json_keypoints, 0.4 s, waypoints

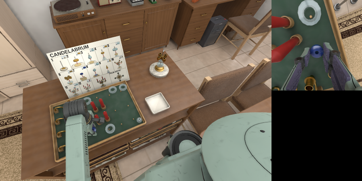R 485 340 60, 0 1 -100, -95 30 0, 30. Base. Camera 211 206 763, 52 -19 -83, -32 -95 2
{"arm": {"points": [484.5, 339.7, 179.6, 508.6, 332.8, 59.6, 460.6, 347.9, 59.6]}, "base": [0.0, 0.0, 0.000]}

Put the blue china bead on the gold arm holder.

{"arm": {"points": [487.6, 335.2, 265.0, 509.2, 328.7, 145.0, 465.6, 342.0, 145.1]}}
